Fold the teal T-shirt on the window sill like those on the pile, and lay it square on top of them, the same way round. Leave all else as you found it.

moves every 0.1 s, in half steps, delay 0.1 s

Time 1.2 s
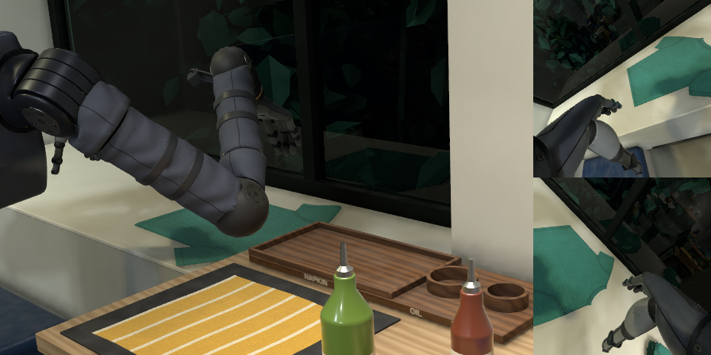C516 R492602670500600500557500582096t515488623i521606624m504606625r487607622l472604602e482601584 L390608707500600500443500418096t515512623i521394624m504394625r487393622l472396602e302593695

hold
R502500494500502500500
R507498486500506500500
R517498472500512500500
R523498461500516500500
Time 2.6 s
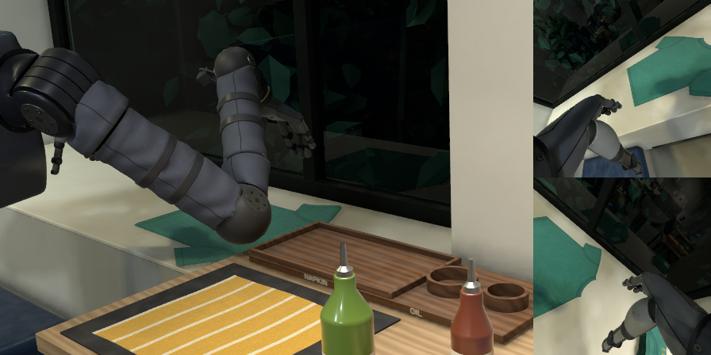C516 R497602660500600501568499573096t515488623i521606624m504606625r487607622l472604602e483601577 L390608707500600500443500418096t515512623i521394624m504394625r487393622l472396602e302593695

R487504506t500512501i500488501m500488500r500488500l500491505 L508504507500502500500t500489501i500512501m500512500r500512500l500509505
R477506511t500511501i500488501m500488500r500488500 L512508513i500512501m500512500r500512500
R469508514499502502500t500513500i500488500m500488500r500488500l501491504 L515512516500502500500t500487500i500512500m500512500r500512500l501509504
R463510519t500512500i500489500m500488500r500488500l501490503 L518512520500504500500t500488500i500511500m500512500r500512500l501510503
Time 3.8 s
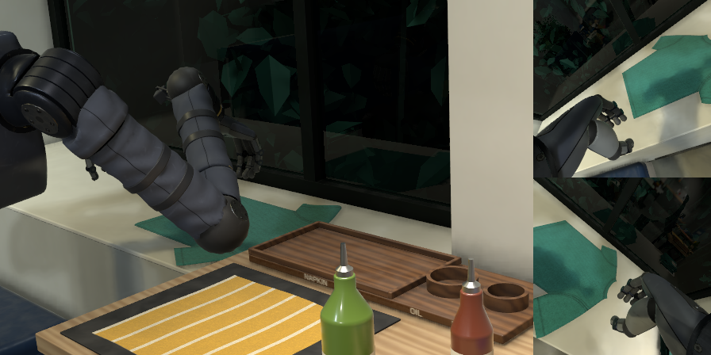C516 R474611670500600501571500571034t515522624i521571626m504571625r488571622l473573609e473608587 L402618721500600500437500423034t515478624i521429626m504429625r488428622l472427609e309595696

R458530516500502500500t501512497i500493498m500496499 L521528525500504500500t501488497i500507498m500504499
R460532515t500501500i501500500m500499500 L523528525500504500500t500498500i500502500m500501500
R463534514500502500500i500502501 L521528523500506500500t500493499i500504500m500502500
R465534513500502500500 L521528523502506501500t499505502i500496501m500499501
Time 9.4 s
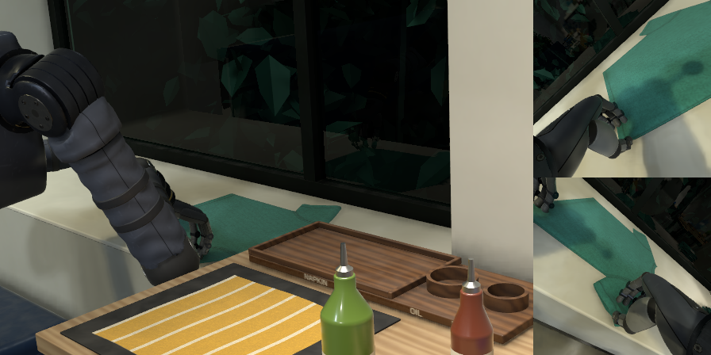C516 R447654678500600501575500566017t515532624i521563625m504565625r488560622l472562609e452622585 L419654741501600501425501434023t515471624i521434625m504433625r488435622l472434609e327603693

Rt500495500i500503500m500501500 Lt501491498r500502500l500502500
R500502500i500503500 L496510499t500500501i500501500r500502500l500502500
Rt500502500i500499500m500499500r500494500l500494500 Lm500500501r500502500l500503500
R500504500t500509498i500496499 L496510499t499504501i500500501r500502500
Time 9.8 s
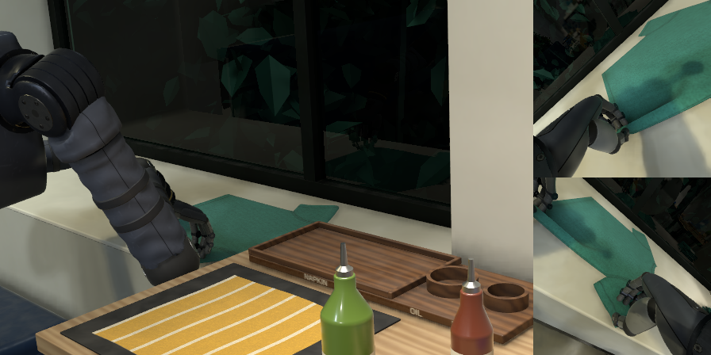C516 R447654678500600500575500566022t515529624i521565625m504566625r488567622l472569609e452622585 L419654741501600501425501434004t516458621i521441623m504437623r488438622l472436609e327603693

Rt501517496i500491498m500496499 Lt499504501i500499501r500502500l500502500
Rt502521493i500489497m500495498 L496512499t499505501r500502500
Rt502520493i500490497m500494498 Lt500503501i500499501m500500501
Rt501511496r500499500l500499500 L496512499
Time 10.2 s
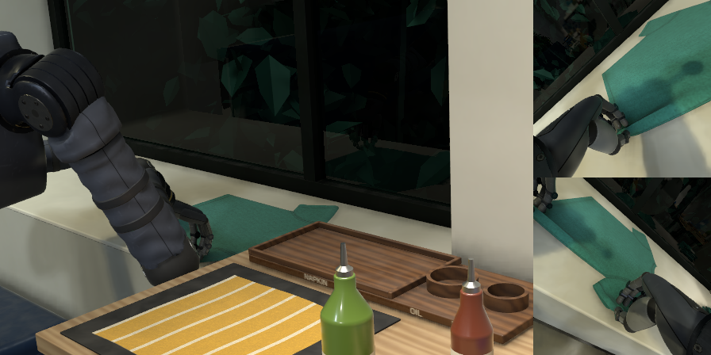C516 R447654678500600500575500566003t516542620i521558623m504562624r488561622l472563609e452622585 L419654741501600501425501434009t515463622i521441624m504437624r488441622l472439609e327603692

Rt501510496i499493498m500497500r500498500l500498500 Lt501496499i500501500m500501500
R501504503t501507497r500497500l500497500 L496512499t501488497i500505499m500503500l500501500
Rt500504499i499494499r500497500 Lt501488496r500501500
Rt500500501i500496500m500501501l500498500 L496510499t501492497
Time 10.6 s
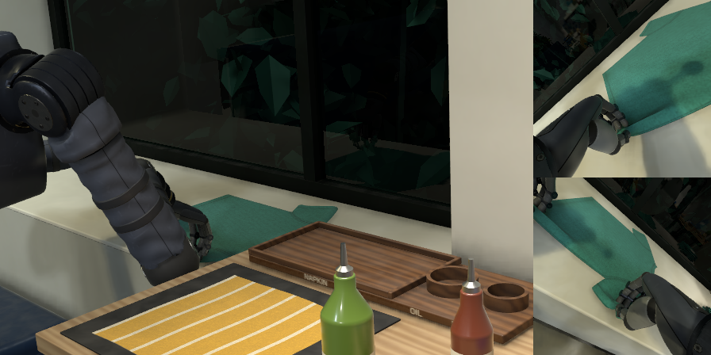C516 R447654678500600500575500566000t516545620i521559624m504558623r488559622l472561609e452622585 L419654741501600501425501434004t516460622i521442624m504439624r488441622l472439609e327603692

Rt500501500m500500501r500498500 Lt501492497i499506499m500503500r500502500l500502500
Rl500498500 Lt501494498i499505499m500502500
Rt501505498i500495498m500498500r500498500 Lt502487494i499509497m500504499r500502500
Rt501505499 L496512499t502486494i500509497r500502500l500502500
Rt501511496i500491497m500497499 Lt502481492i500512496m500504499
Rt502517493i499488496m500496499l500499500 Lt503481491m500504499
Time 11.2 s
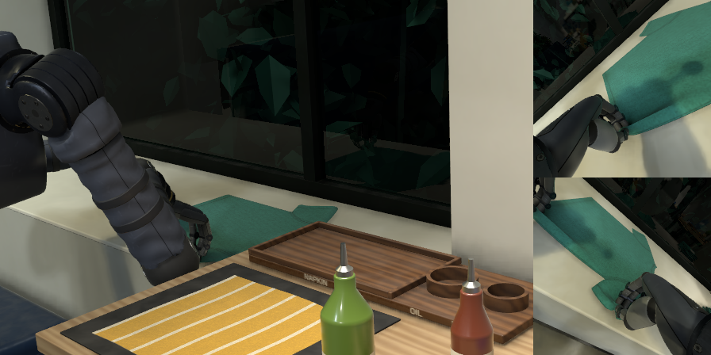C516 R447654678500600501575500566000t516544621i521558624m504557624r488555622l472557609e452622585 L419654741501600501425501434000t516457621i521443624m504443623r488444622l472442609e327603692

R500506500t503522489i499484494m500494498r500499500 Lt503476488i499515494m500505498r500501500l501501500
Rt503523488l500498500 Li499516494m500506498r500502500l501502500
Rt503524487i499482493m501494497r500498500 Lt504475487i499517493
Rt503525487l501498500
Lt504475486i498517493m501506497r500501500l500501500
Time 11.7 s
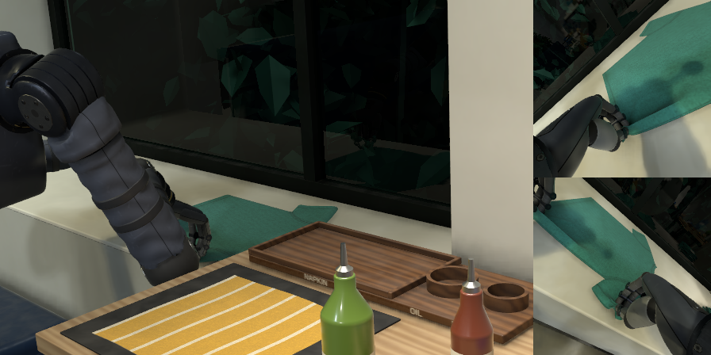C516 R447654678500600501575500566000t516545621i521558625m504554623r488554622l472556609e452622585 L419654741501600501425501434000t515456622i522444624m504445624r488446622l473444609e327603692

Rm500494498r500499500 Lm501507497r500501500
Rt504525486i500481492l500499500 L498514499
Rr500499500 Ll500501500
Rt504526486i500480492 Lt504475486r500501500
hold
R500506500r500499500
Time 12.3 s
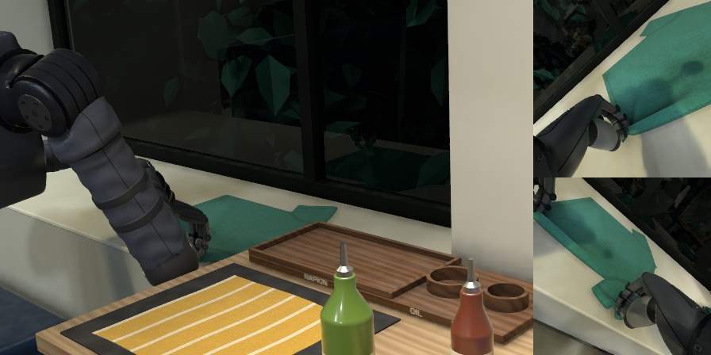C516 R447654678500600501575499566000t516545622i521558625m504553624r488552622l472554609e452622585 L419654741501600501425501434000t516455622i524445624m505445624r488448622l473446609e327603692

Rm500494497l500499500 Lt504474486
Rt503526486
hold
Ri497480492r500499500 Li496517493
hold
Rl500499500
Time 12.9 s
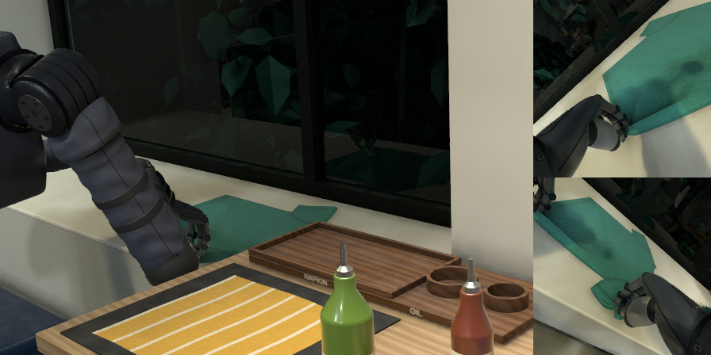C516 R447654678500600501575499566000t516547621i525555625m503553623r488551622l472553609e452622585 L419654740501600500425501434000t515455622i522445625m505445624r488448622l473446609e327603692

Rt504524486m501493497 L496514501499498502500m500507497
Rr500499500 Ll500501500
hold
Rt503522487 Li499518492
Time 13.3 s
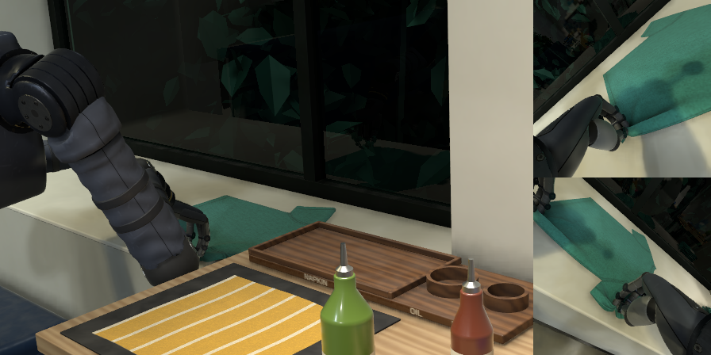C516 R447654678500600501575500566000t516552619i525550624m503554624r488550622l472552609e452622585 L419654740501600500425501433000t514455622i521445625m504446624r488448622l473447609e327603692

Lr500501500
Rt503518489
Lt504473486i493513494
hold
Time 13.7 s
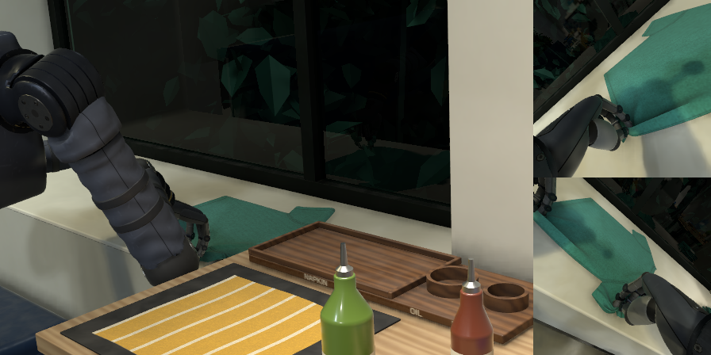C516 R447654678500600501575500566000t516553619i525550624m503554624r488549622l472552609e452622585 L419654741501600501425501433000t516455622i528449624m504445624r488449622l473447609e327603692

hold
Li494515494m500508497l500501500
Li494515493
Li495516493
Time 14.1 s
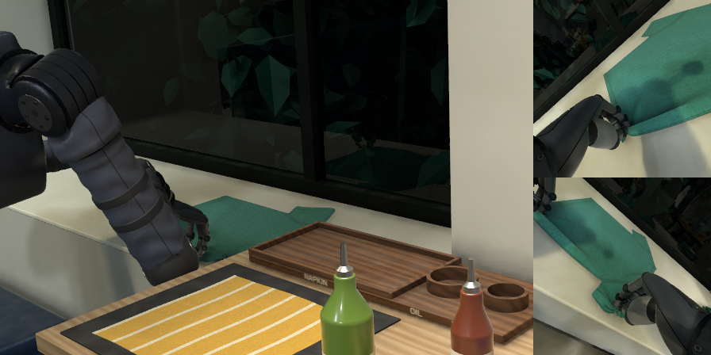C516 R447654678500600501575500566000t516554619i525550624m503554624r488549622l472552609e452622585 L419654740501600500425501433000t514454622i524447625m503445624r488449622l473448609e327603692

Li498517492r500501500
Lm502509496
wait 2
R501502503 L496514501
R503496503 L497512501497500503500
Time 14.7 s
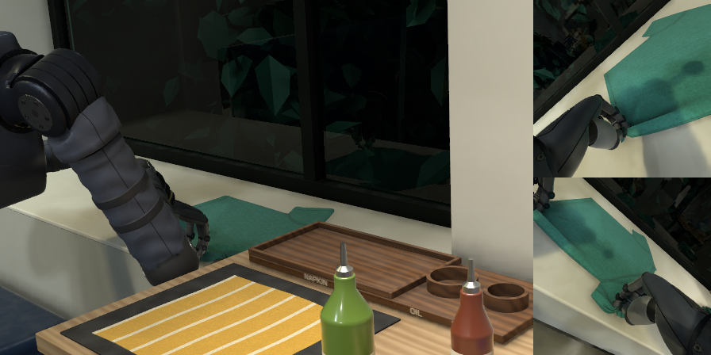C516 R447654678500600501575500566000t516554619i525550624m503554624r488549622l472552609e452622585 L419654740501600501425501433000t513454622i521446625m504445625r488450622l473448609e327603692

R505490504497500501500 L497508501496500505500
R506482507497500503500 L497506501496500505500
R509476510496500505500t503516490 L499502502496500505500
R511472510496500505500 L499498502495500507500
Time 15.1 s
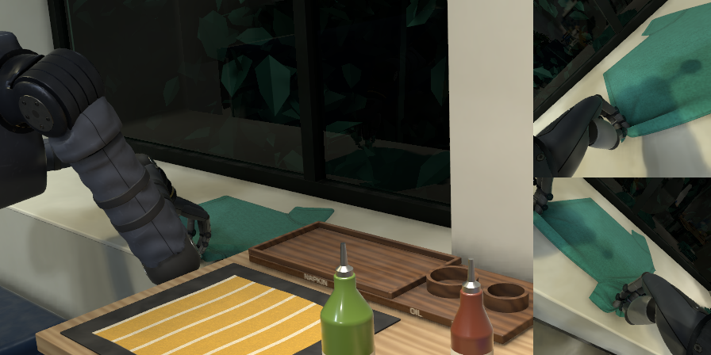C516 R448652679499600499575501566000t516555618i525549623m503554624r488549622l472552609e452621587 L419654741499600499425499433000t513454622i521446625m504445625r488450622l473448609e327602693

R514470514496500505500 L501494503495500507500
R518470515496500505500 L503490503496500505500
R521470518496500505500 L505488504496500505500
R523474519494500504500e525476530 L503490503496500505500
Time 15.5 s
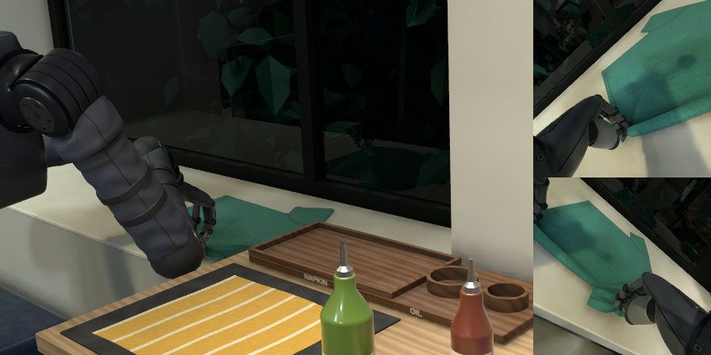C516 R451645682495600496575506566000t516555618i525549623m503554624r488549622l472552609e454619592 L419653741495600495426493434000t513454622i521446625m504444625r488450622l473448609e330601694

R526476522494500504500e538468531 L505490504496500505500
R530478524496500505500e532470529 L505492504495500507500
R529482526495500507500 L505492504495500507500
R529486526495500507500 L504494506496500505500
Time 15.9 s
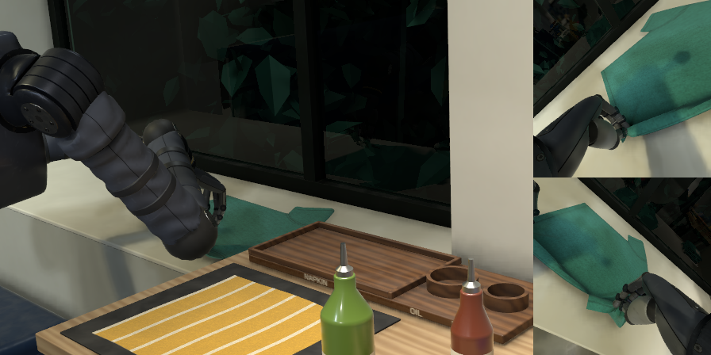C516 R456640686492599492575511566000t516555618i525549623m503554624r488549622l472552609e460614598 L420651742491599492426488434000t513454622i521446625m504444625r488450622l473448609e333599696

R531488526496500505500e518474526 L505496504496500505500
R533492527496500505500e529466526 L505496504496500505500
R533496527496500505500e523468523 L505494504496500505500
R531498526496500505500 L504498506495500507500
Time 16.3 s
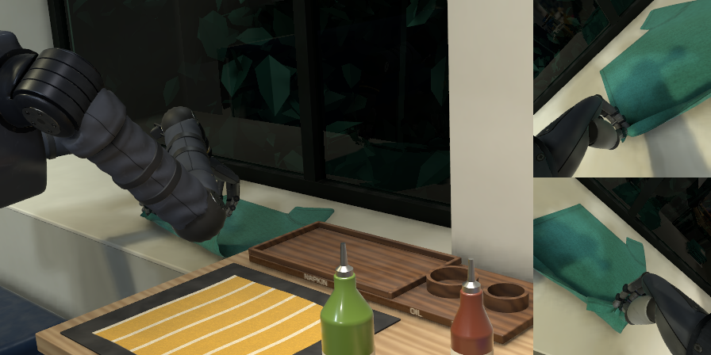C516 R462638691488599489574516565000t516555618i525549623m503554624r488549622l472552609e464608604 L421649742488599489426484434000t513454622i521446625m504444625r488450622l473448609e337597697

R530502528496500505500 L506498507495500507500
R530506528496500505500 L505498504496500505500
R531510526496500505500 L505500504496500505500
R530512524497500503500 L505500504496500505500
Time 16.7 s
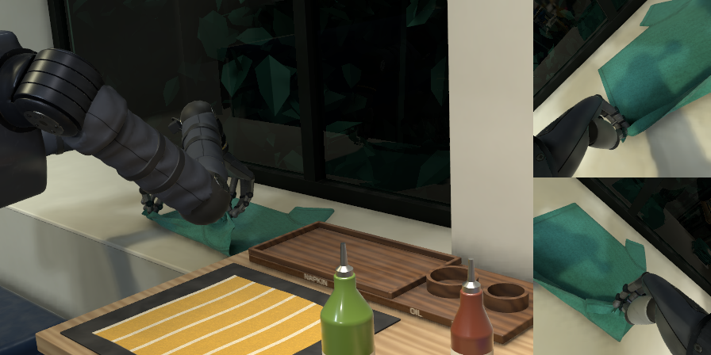C516 R469638698483597485573523564000t516555618i525549623m503554624r488549622l472552609e465603610 L422649744483597485427478435000t513454622i521446625m504444625r488450622l473448609e341595698

R526516522497500503500 L505502504494500504500
R524518522496500505500 L503504503494500504500
R523522519496500505500 L503502503496500505500
R522522516496500505500 L503504503495502507500
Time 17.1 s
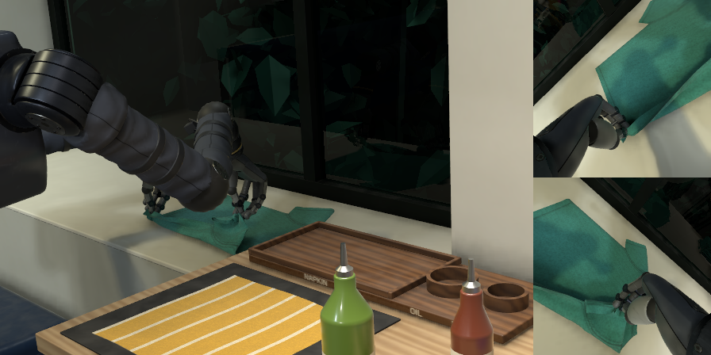C516 R475641703480596482572527564000t516555618i525549623m503554624r488549622l472552609e464599616 L423649744480596481428473436000t513454622i521446625m504444625r488450622l473448609e345593698

R518524515497500503500 L503504503495500507500
R514524514497500503500 L503504503496500505500
R512522509497500503500 L501504503499500504500
R506518507499500504500 L502504501499500504500
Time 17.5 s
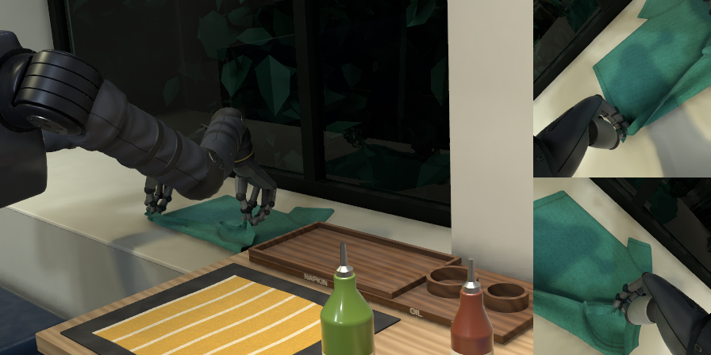C516 R479647706477595478571532563000t516555618i525549623m503554624r488549622l472552609e463595621 L423650745476595478429468437000t513454622i521446625m504444625r488450622l473448609e350591698

R503514503 L502502501497500503500
R504510501499500502500
R504506501
hold
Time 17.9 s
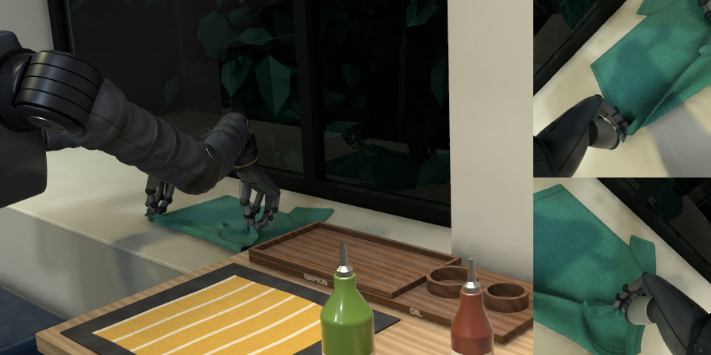C516 R480650707474594477570534562000t516555618i525549623m503554624r488549622l472552609e462593623 L423651745474594477430465438000t513454622i521446625m504444625r488450622l473448609e352590698

hold
hold
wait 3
R503500503 L503500503
R506500507 L508498507
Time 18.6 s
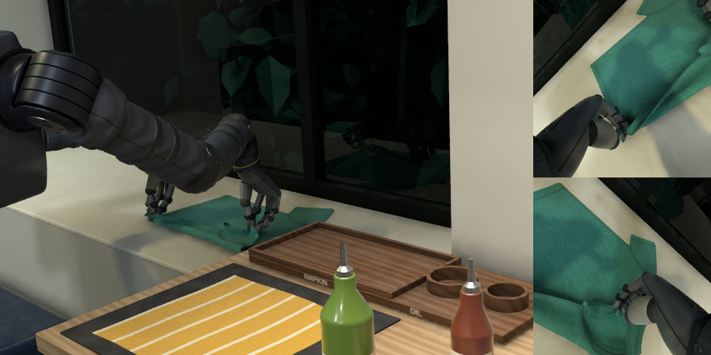C516 R480650707474594477570534562000t516555618i525549623m503554624r488549622l472552609e461593623 L423651745474594477430465438000t513454622i521446625m504444625r488450622l473448609e352590698

R507500509 L511498510
R508500507 L511498510
R508500507 L511498510
R508500507501502498500t503515491 L510498508
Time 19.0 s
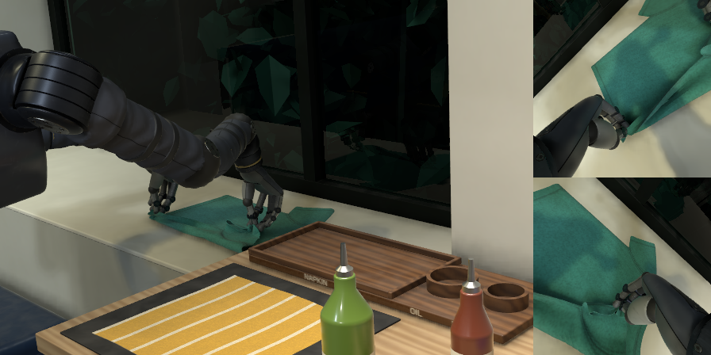C516 R482650709474594477570535562000t516555618i525549623m503554624r488549622l472552609e461591625 L425650747474594477430465438000t513454622i521446625m504444625r488450622l473448609e356588698

R504500506t502506497i496494497m501496498r500504500l500503500 L507498505503500499500t505484492i499511495m500505497r500496500l499496500
R503500503503500497500t500488504i497504500m501505500r500511500l499509501 L504498506504500495500t503503499i500499498m500497499r500493500l500492500
R503498503504500495500t500475506i497512502m501511501r500514500l500512500 L503498503504500495500t503516502i500490500m500491500r500488500l500489500
R503500503504500495500t500471507i498513502m501512501r500510500 L501498503504500495500t503519503i500489500m501491500r500491499
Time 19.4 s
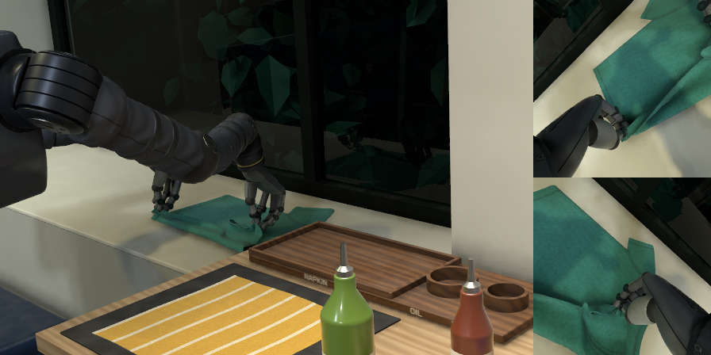C516 R483650710475594478571533562000t515555618i523551624m503555624r488553622l472555609e461590626 L427650749475594478429467437000t512454621i521445625m503443625r488447622l472445609e358587698

R501500503504500495500t500467507i499512501m501512501r500508500l501506499 L504498501504500495500t502518503i500490501r500491500l500492500
R501500503504500495500t500486502i499506500m501504500r500504500l500505500 L501500503503500497500t500507501i500496500r500494500l500494500
R503498503504500495500t500498500m501500500l500504500 L504498501503500497500t500501500m500500501
R503498503503500497500t500504500m500498500 L504498501504500495500i500501500
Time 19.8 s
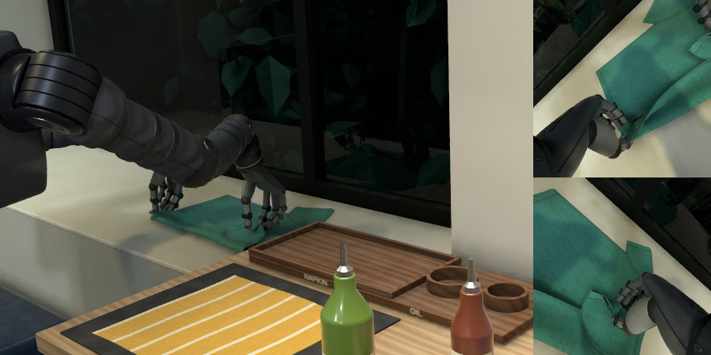C516 R483650711479596481572528563026t515524625i522564625m504567625r488565622l472565609e461591625 L428650749478596481428471436024t515474624i521434625m504434625r488436621l472434609e356588698

R503498503503500497500 L503500503504500495500m500501500
R503498503504500495500 L503500503504500495500
R506500507505500493500 L505498504504500495500
R507502509507500494500 L508500507506500496500
